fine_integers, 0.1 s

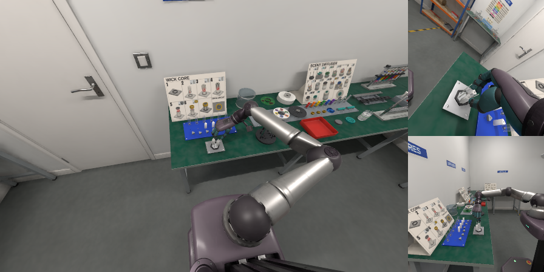R 492 -22 880, 0 16 -99, -1 99 16, 20, tips 15 29 125, 23 64 125, 6 64 125, -10 40 66, -21 39 59. Base. Head -9 52. Camera 17 141 1519, 61 -9 -78, -15 -99 0
49201,-2186,88026,-217,31292,2476,2027,1498,2908,12473,2346,6434,12527,604,6438,12516,-978,4036,6578,-2119,3929,5935,0,0,0,-1500,9013

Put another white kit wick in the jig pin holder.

49294,-2240,88762,-218,31293,2476,2410,1498,2608,12473,2346,6734,12527,604,6738,12516,-981,4042,6578,-2095,3920,5939,4,-4,0,-1495,9012
